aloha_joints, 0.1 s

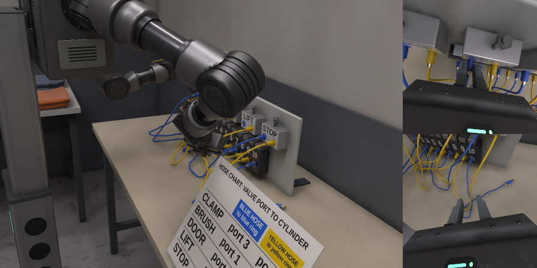R joints 55 64 -121 128 23 -41 60, 401 -266 195, 61 35 -71, 50 -87 0, 30. L joints 25 -1 -3 85 -12 -81 10, 659 204 199, 49 -5 -87, -11 -99 0, 14. Torso joints 945. Base. Camera -190 -1161 687, 48 80 -37, 86 -51 3
[0.439, -0.018, -0.061, 1.492, -0.206, -1.410, 0.169, 0.12, 0.967, 1.119, -2.114, 2.239, 0.408, -0.710, 1.044, 0.27, 0.945, 0.000, 0.000, 0.000]

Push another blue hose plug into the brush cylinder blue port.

[0.436, -0.015, -0.059, 1.489, -0.206, -1.400, 0.168, 0.00, 0.968, 1.117, -2.113, 2.239, 0.407, -0.712, 1.045, 0.27, 0.945, 0.000, 0.000, 0.000]
